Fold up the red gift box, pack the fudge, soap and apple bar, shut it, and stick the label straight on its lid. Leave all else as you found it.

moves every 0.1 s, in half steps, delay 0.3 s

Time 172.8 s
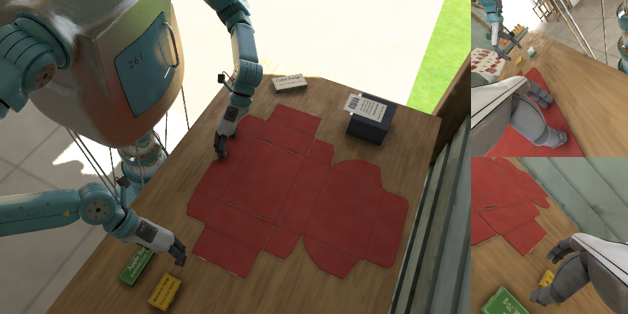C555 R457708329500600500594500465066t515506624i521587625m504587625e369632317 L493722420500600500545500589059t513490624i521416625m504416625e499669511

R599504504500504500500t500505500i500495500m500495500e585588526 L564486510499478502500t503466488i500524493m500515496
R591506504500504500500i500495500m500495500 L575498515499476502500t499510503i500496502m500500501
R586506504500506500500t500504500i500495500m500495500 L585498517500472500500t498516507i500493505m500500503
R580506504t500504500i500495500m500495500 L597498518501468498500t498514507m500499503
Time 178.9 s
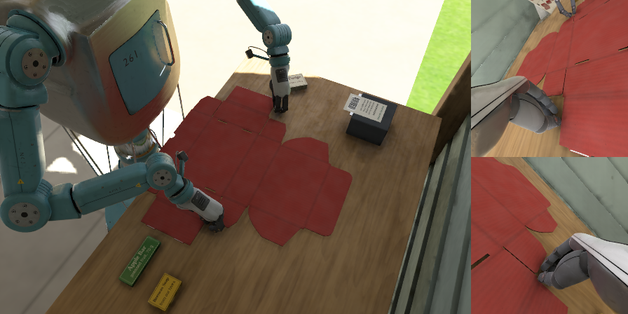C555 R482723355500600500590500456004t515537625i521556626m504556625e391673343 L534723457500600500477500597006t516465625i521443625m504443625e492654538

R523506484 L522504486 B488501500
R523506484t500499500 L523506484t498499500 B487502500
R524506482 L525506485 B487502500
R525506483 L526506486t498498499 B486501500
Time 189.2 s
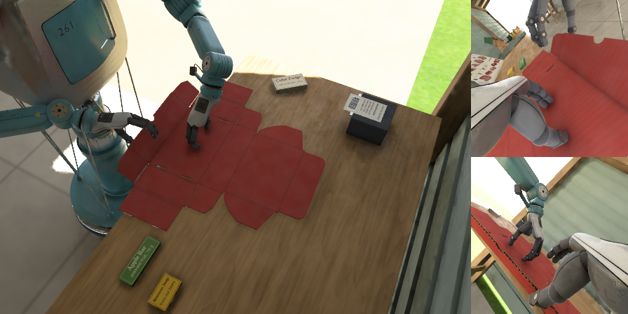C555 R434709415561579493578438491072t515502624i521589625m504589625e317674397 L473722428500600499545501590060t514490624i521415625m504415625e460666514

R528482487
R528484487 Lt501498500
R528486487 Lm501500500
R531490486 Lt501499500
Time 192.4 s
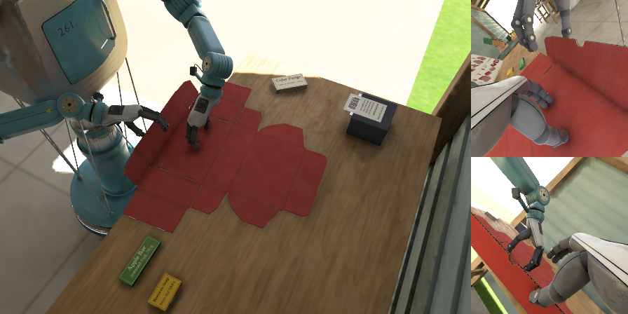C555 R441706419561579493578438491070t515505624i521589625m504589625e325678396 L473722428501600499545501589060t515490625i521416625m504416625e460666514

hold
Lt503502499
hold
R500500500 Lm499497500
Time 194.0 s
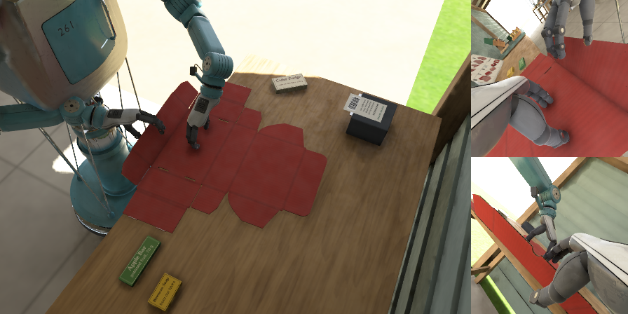C555 R437717425561579493578438491070t515504624i521589625m504589625e321677408 L473722428500600499545501589061t516491625i521416625m504414625e460666514

Rt500503500i500497500m500497500 L501510503t500493500i500503500m500502500
R501496498501500503500t500508500i500491500m500492500 L506500501t500499500i500499500m500499500
R501492498500500504500t500512500i500487500m500488500 L513490500t500503500m500498500
R503492499500500504500t500511500i500488500m500488500 L529488494500496500500t500505500i500497500
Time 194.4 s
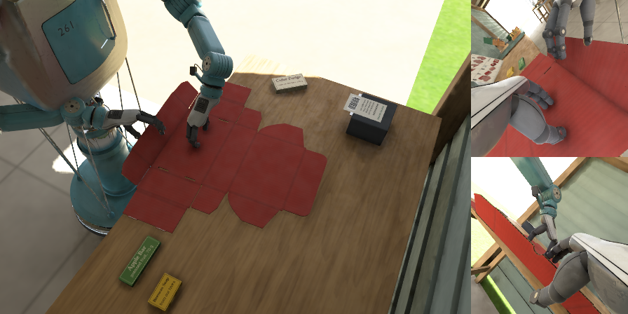C555 R436717425561579493578438491070t515504624i521589625m504589625e321677408 L473722428500600499545501589048t515483624i521421625m504419625e460666514

R501494498500500504500t500511500i500488500m500488500 L539494492500492500500t499507500i500496500m500498500
R499494497500500504500t500510500i500495500m500495500 L539498492500492500500t500506500m500498500
R499494497502500505500t500504500i500495500m500495500 L530500492500494500500
R501494498t500503500m500497500 L516504494500496500500t500502500i500499500
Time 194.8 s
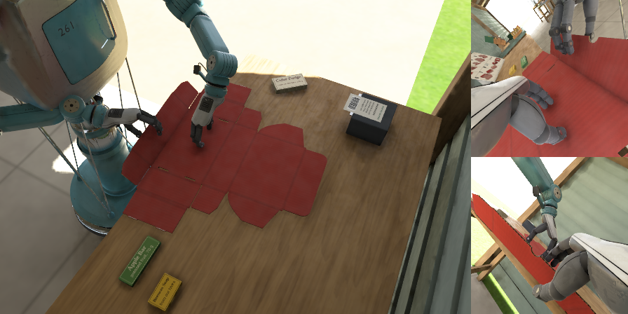C555 R437716425559580493580441491046t515516624i521576625m504577625e321677406 L477721427500600500543500590052t516485624i521419625m504418625e461665513

R501494498500498504500t500502500i500497500m500498500 L508510497
R499494497500498504500t501515497i500490498m500495499 L503516499
R499494497500500504500t500503500i500498500m500499500 L501520498
Rt500499500i500502500 L500516500
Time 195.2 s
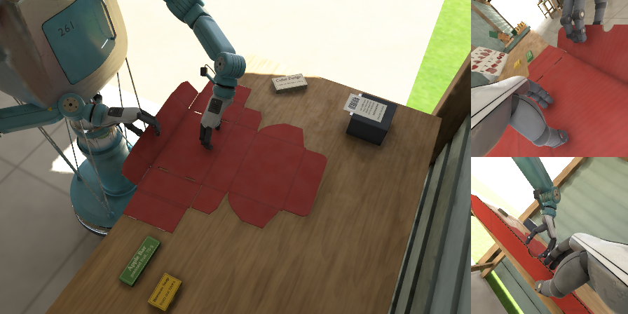C555 R436715425556582494582443491033t515522625i521570625m504570625e322677403 L482721426499600500540501592059t515490624i521416625m504416625e462663509

Ri500505501
Li500498500
Lm500498500
R503498499t500499500 Li500497500m500498501
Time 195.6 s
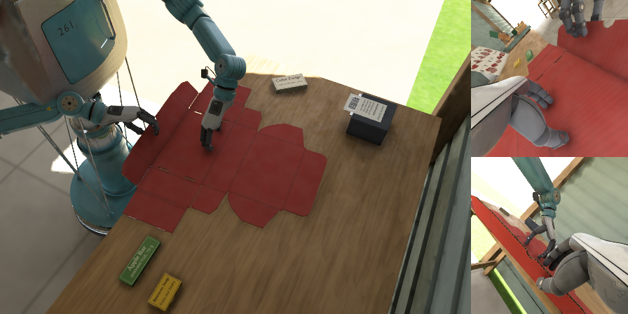C555 R436714424554584494583445491026t515527624i521568625m504569625e323677400 L483722425500600499540501592060t516492624i521417625m504417625e462663508

R509490495501502503500 Lt499498500
R517480492502502505500 Lm500498501
R522478490501502507500 Lt498498501i499497500
R527480490500504509500 Lt498497501i499497500m500497501
R529482489502504510500
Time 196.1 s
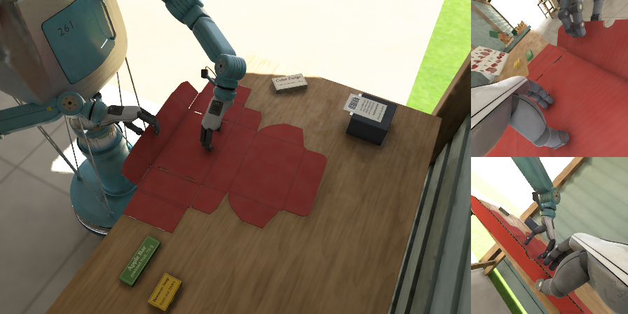C555 R437713424554584494584446491029t515525624i521569625m504569625e324678400 L483722425500600499540501592060t516492624i521417625m504416625e462663508

R532484488502504510500t500502500 Li500500501
R534488487501504512500t500503500 Li500502500m499497501
R534490487502506514500t500504500
R534494487503506517500t500505499 Lt497497500i501502500m499497501
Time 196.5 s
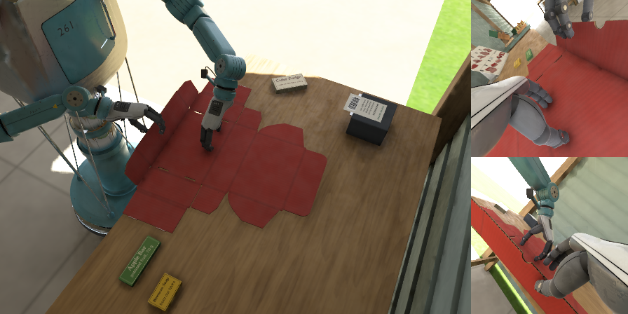C555 R442709422548587494587451488032t515522625i521569625m504569625e331680397 L483722425500600500540500592061t516492625i521414625m505417625e462663508

R535500485503506517500t501507499
R536504484503506517500 Lt497496499
R534506483503506517500t501508499 Lm500496501
R534508485502506519500t501509499
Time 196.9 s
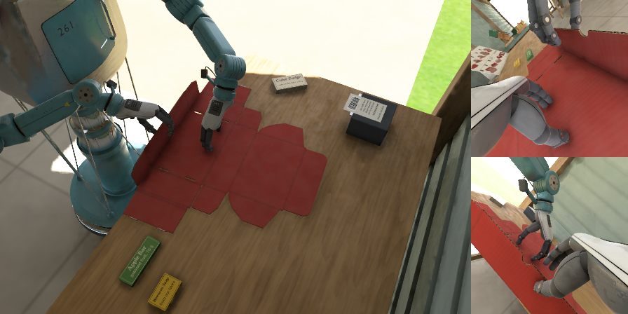C555 R448707419538592493591461484034t515520625i521569625m504569625e342683396 L483722425500600500540500592061t516491625i521416625m504416625e462663508

R535510485505506518500e558502498
R534514485505506518500t501509498e553500494
R532518484503506517500t501509498e552494487
R529520485504504515500e550490477
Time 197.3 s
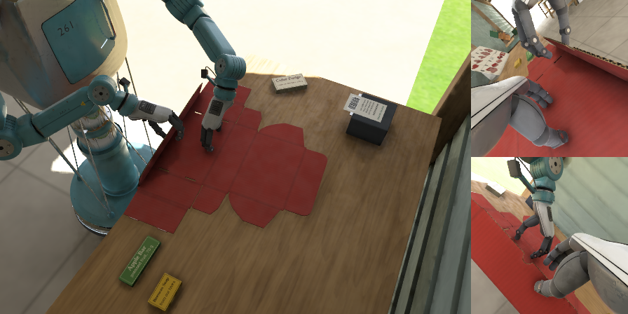C555 R454708417525597494594474479033t515521625i521569625m504569625e353684397 L483722425500600499539501592060t515491624i521415626m504416625e462663508

R526522486504502515500e543492482
R518516490504502511500e527496495 Li500501499
hold
Rt500508499
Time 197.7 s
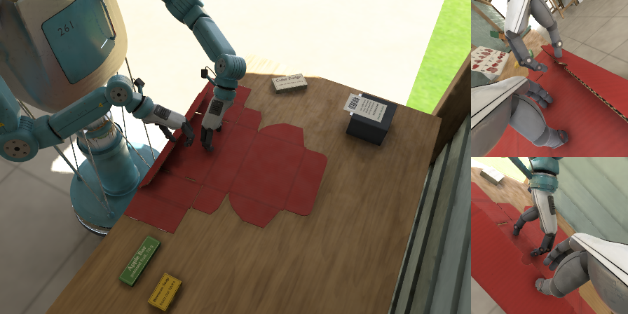C555 R460711414513599497596487475029t516525624i521569625m504569625e365683394 L483722425500600499539501592060t515491624i521415626m504415625e462663508

hold
R503506495499500497500t500509499 Li500499500m501497501
R490496498497498492500 Li500499501
R478482501496496485500 Lt499498501
R469478505495496482500
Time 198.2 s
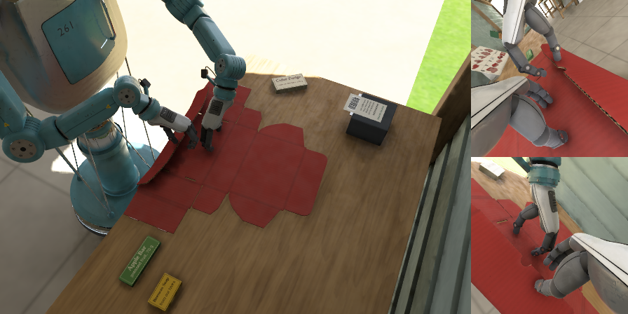C555 R461712414508600499596492475031t515523624i521569625m504569625e368683393 L483722425500600499539501592060t515490624i521416625m504415625e462663508

R465482508494496480500
R462488511495494478500t499502499
R460492515495492478500t499500500 Li500501500m500498501
R459498517496492480500t498499500 Lt498498500
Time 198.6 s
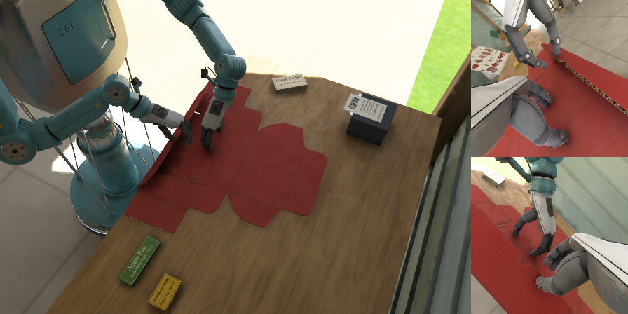C555 R457709414517599497596483477025t516529624i521569625m504569625e362683392 L483722425500600499539501592060t515490625i521415626m504415625e462663508

R459504518496494480500t498497500
R459510518498496481500t499497500
R462512516499496484500t499496500e441486499
R477508507498496490500t500497501 Lt498498499
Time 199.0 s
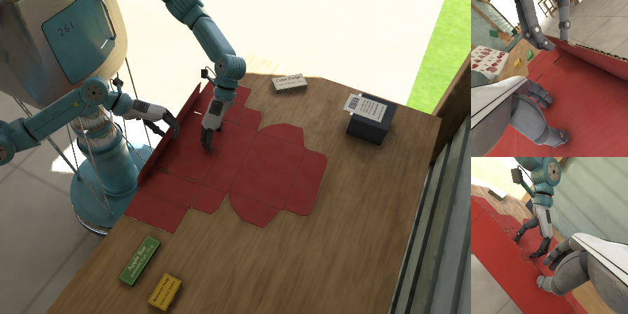C555 R449706417532594494593467483024t515530624i521569625m504569625e347683391 L483722425500600499539500592060t515490625i521416626m504416625e462663508

Rt501497501
R502502501
Lm500497501
hold
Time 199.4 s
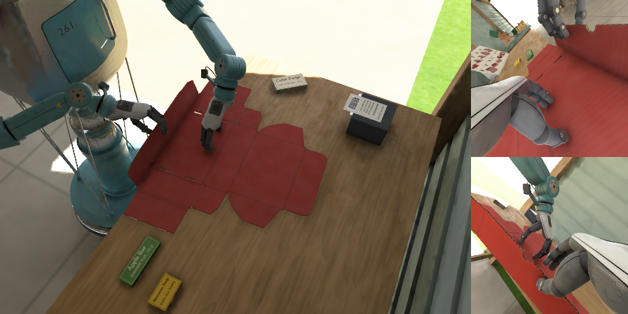C555 R442707420543590494589456487028t514526624i521569625m504569625e336680391 L483722425500600499539501592060t515491625i521416626m504416625e462663508

R503500497
R517496492502502505500 Li499500500
R530494487502502510500
R537494486501504512500
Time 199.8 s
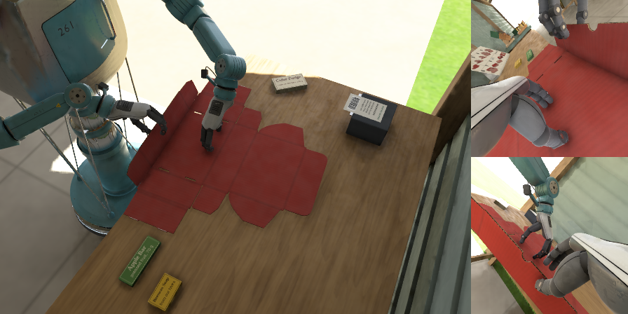C555 R442708421543590494589456487030t515524625i521569625m504569625e336680391 L483722425500600499539501592060t515491624i521416626m504416625e462663508

R540498485502504514500 Li500499500
R541502483503504517500t500502499
R539506483503506517500 Lt499498501
R538510484503506517500
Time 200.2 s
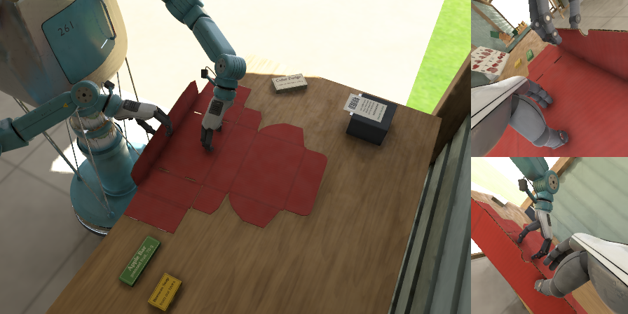C555 R447707419538592494591461485031t515523625i521569625m504569625e343682390 L483722425500600499539501592060t515491624i521416626m504416625e462663508

R536512484505506518500t500504500
R534518483503506517500
R534522485504506515500t499505500
R531526486503504512500t499506499
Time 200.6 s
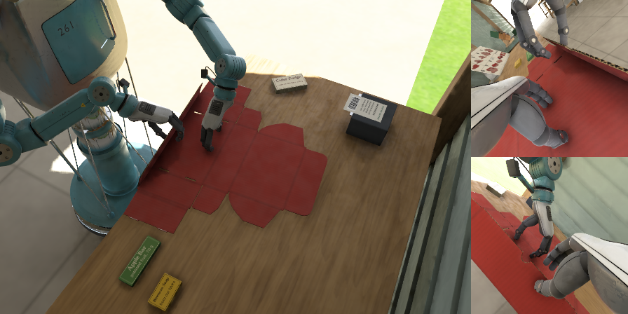C555 R454708416526596495595474481032t515522624i521569625m504569625e355683391 L483722425500600499539501592060t515490624i521415626m504416625e462663508

R528530487503502512500 Li500501500
R526534488502502510500t499508499
R522544486
R517556488499500502500t501515498
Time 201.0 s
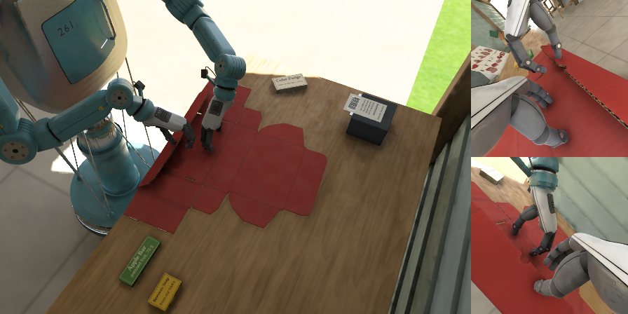C555 R461712413514599497596486476033t515521625i521569625m504569625e364683392 L483722425500600499539501592060t515490625i521415626m504416625e462663508

R513564486499500502500t502519498 Lt500499499
R507566485t504523497e491502496 Lt500500499
R504504495500500500500t505524498i500503500m500504500e496502500 L506504496502500501500t501500499m501499500
Rt507526497e488504503 L506504496502500501500
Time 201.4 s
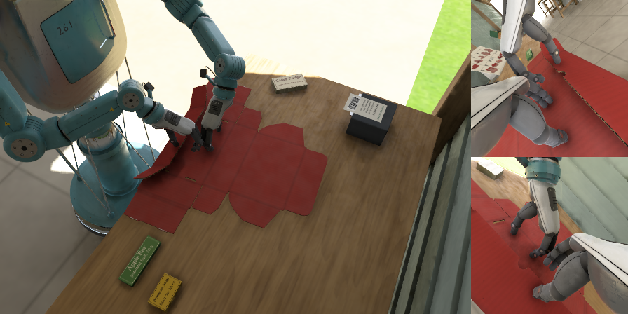C555 R465714412508600499597492476042t512512625i521569625m504569625e371682393 L483722426501600499539501592060t514490625i521416626m504415626e462663508

R508506497t505521497i500503500m500503500 Lt501500500
Lt501501501
Rt503508499 Lm500500501
R501504498t503503500 Li501499500
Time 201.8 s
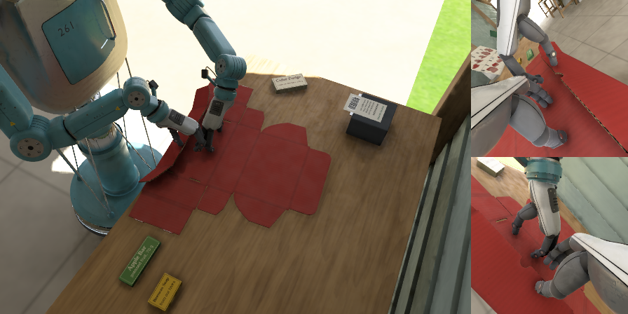C555 R466714412504600500597496475032t514525624i521571625m504572625e373682393 L484722425500600499539501592059t514490624i521416625m504414625e462663508

Rt502501500 Lm500501500
R497502501t502499500
Rt501497500
Rt501495501 L500506500m500501500
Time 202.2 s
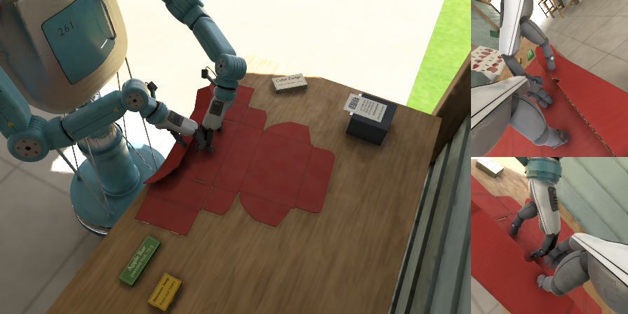C555 R465714412506600499597494475026t516532623i521572625m504573625e372682393 L483722425500600499539501592060t515491625i521416625m505414626e462663508

R500506500t501494501 L502510501
Rt500493501 L501512503m499501500
Rt499494501 L501514503i499500500m499501500
Rt499495501 Lt500500499
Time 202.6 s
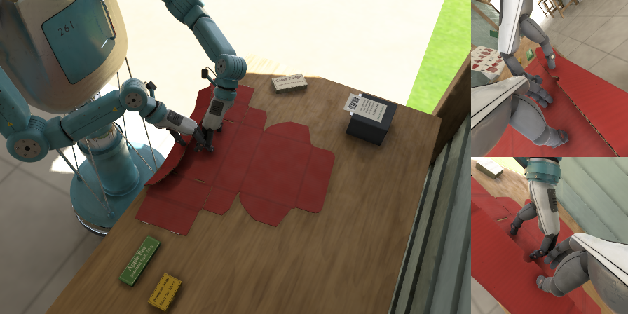C555 R465713412507600499597493476028t517529623i521572625m504573625e372682393 L483722425500600499539501592061t515491625i522415625m505415625e462663508

Rt499496501
Rt499497501
Rt498498500 Lt501499500
L501514503t501498501
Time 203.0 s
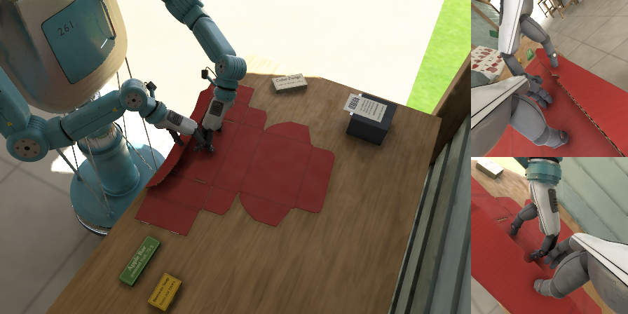C555 R465713412507600499597493476035t517522624i521572625m504573625e371682393 L483722425500600499539501592061t515491624i521416625m504415625e462663507

Rt498500500i500499500m500499500
R493492501496502494500t499504500e488500492 Lm500501501
R482476505493506486500t500509498i500496499m500498499e474502490
R472472509493506481500t500509498 Lt500497500
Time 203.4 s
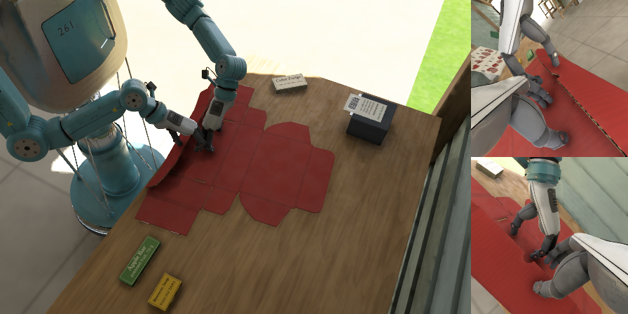C555 R465714412507600499597493476038t516519625i521572625m504573625e371682393 L483722425500600499540501592061t515492624i521416625m504416625e462663507

R466478511493504481500t500508499i500496500m500498500
R463488514495504482500i500498500
R459496517496506480500 Lt500496500m500500501
R457502518495506482500t499498500i500502500
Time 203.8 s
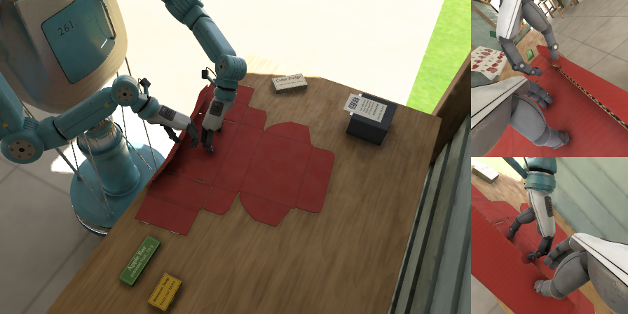C555 R462709413516599496595484473031t516524624i521569625m504571625e367682392 L483722425500600499540501592061t515492624i521416625m504416625e462662507

R456506515494506484500t500496501 Lm500499500
R458512514495506487500 Lt500495500
R460518515496504489500t500499500 Lm499499500
R472516509496502494500
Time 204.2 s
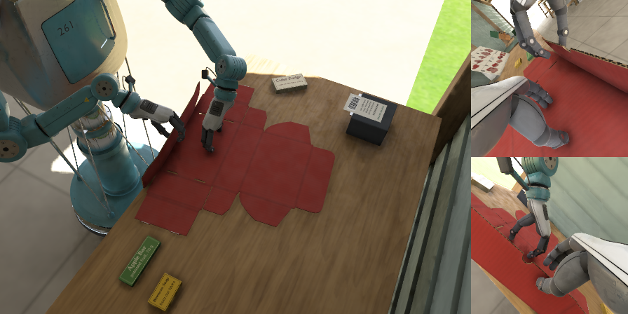C555 R453707416529595491591470470026t515527624i521568625m504570625e353684395 L483722425500600499539501592061t515492624i521416625m504416625e462663507

Lt499495500i500501500
hold
Li501501500
hold
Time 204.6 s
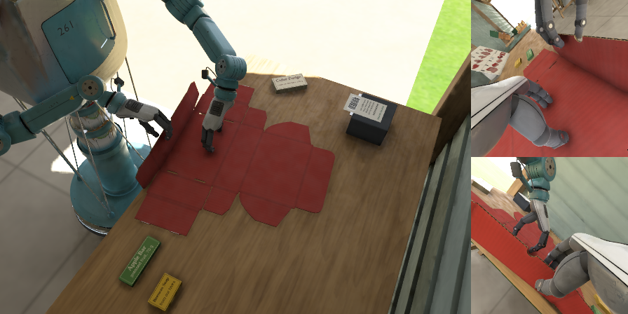C555 R445710419536592487587461469030t515524624i521569625m504570625e342683398 L483722425500600499539501592061t515491624i521415625m504415625e462662507

Re503504493 L501512503m500500501
R500498500e505512494 Le503516508
Re505522498 Lt499495500i500502500e507524510
R503500499e506530501 Le508528510
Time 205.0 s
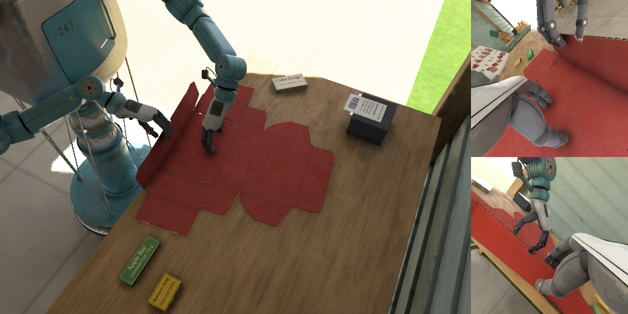C555 R445710419536592487587461469030t515525624i521570625m504570625e342683398 L483722425500600499539501592061t515491624i521415625m504416625e462662507

Re506532501 Lt499494500e510530511
R501502498e506528501 L501514503i500501500e508528510
Re504522500 Le506522507
hold
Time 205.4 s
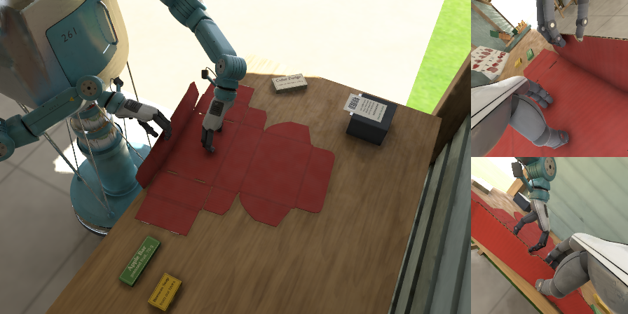C555 R445710419536592487587461469030t515525624i521570625m504570625e343687397 L483722425500600499539501592061t515491624i521416625m504416625e464666509

hold
hold
hold
R511504494502500505500m500499500 L503476508i500499500m499500501
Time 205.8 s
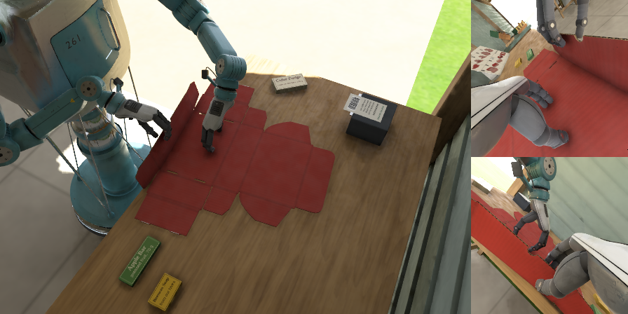C555 R445710419536592487587461469030t515525624i521570625m504570625e344692397 L484722425500600499539501592060t515491624i521416625m504415625e466671510

R519506491505500509500t500504500i500497500m500495500 L505444513
R516502494504502506500 L514440517497498501500t500501500
Ri500497500 L522462530497496501500t500504500m501500499
Rt500500501m500501500 L532476545497492503500
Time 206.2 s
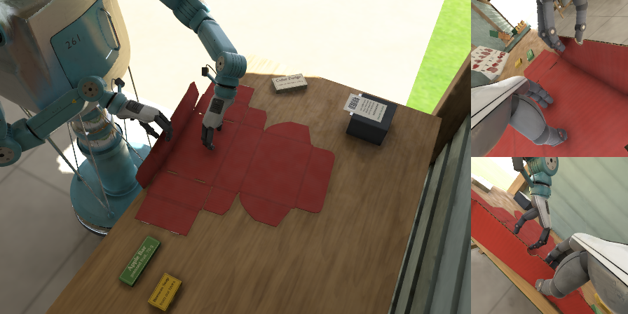C555 R447711418534593488588464468030t515525624i521569625m504569625e346692397 L484718426500600499539500592056t515487624i521416625m504415626e466670511

Rt500507498i500496499m500498499 L541482559495490502500
Rt500501500i500500501m500499500 L551486572492486503500
Rt500507499i500497500m500498500 L557490581491484505500t501501500
Rt501516495i499491497m500495498 L560492585491484505500
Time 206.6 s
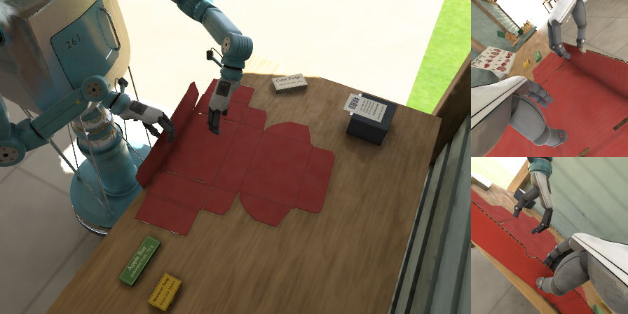C555 R448711418532594488588466467023t515528624i521566625m504566625e348693398 L489710434499600497535503594059t514489624i521416625m504415625e469667518

Rt500501500i500498500m500499500 L558492584492484503500
Rt500494502i500502501m500501501 L555494581492486503500
Rt499489503 L551498576492488503500
L545506574493488501500
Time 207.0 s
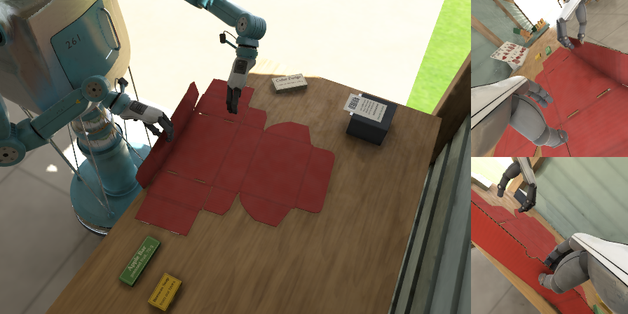C555 R448711418532594489588466467007t516539622i521560623m504562624e348692397 L502708451498599490524510597060t515490624i521416625m504415625e468666533

Rm500501500 L544512573493488501500
L544516573493488501500
L544518573491488500500
L541522574491490500500
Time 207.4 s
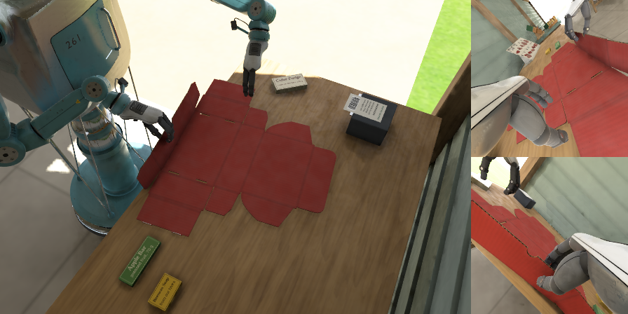C555 R448711418532594488588466467019t515530624i521564625m504564625e348692397 L512708468497599484514517598060t515490624i521416625m504415625e466664543

L535524567494490499500
L521516540
L507506514500498500500
hold
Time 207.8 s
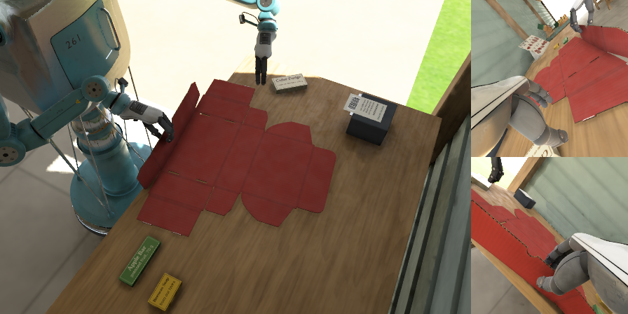C555 R448711418532594488588466467020t515529624i521564625m504564625e348692397 L522712483498597477506523597060t515490624i521416625m504415625e464663548

hold
hold
hold
R498500499
hold
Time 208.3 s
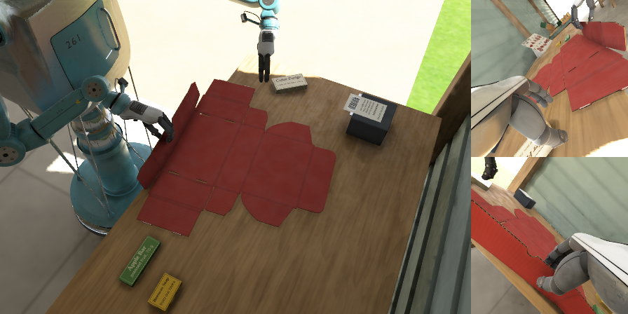C555 R448711418532594488588466467020t515529624i521564625m504564625e348692398 L523713487499597476504524597060t515490624i521416625m504415625e464663549

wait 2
Rt500505500i500495500m500495500
hold
Rt500505500i500495500m500495500
Rt500505500i500494500m500495500
R499500502t500504500i500495500m500495500
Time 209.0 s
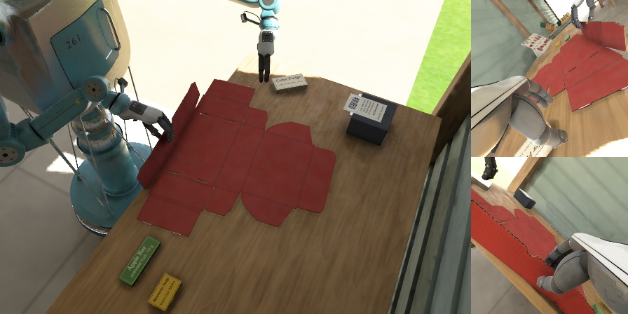C555 R448711418532594488588466467016t515531624i521562626m504562625e348692397 L523713487499597476504524597060t515490624i521416625m504415625e464663549

Rt500504500i500494500m500495500
Rt500505500i500494500m500495500
R500500500t500505500m500495500
Rt500502499i500497499m500499499
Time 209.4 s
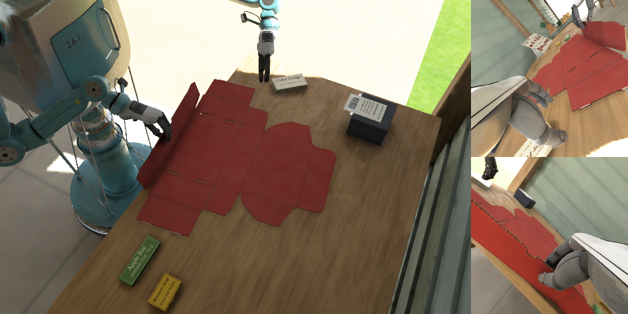C555 R447711418532594488588466467004t515537624i521556626m504556625e348692397 L523713487499597476504524597060t515490624i521416625m504415625e464663549

Rt501507497i499495497m500498498
Rt501512495i499492496m500497497
Rt502515494i499494496
Ri500495497
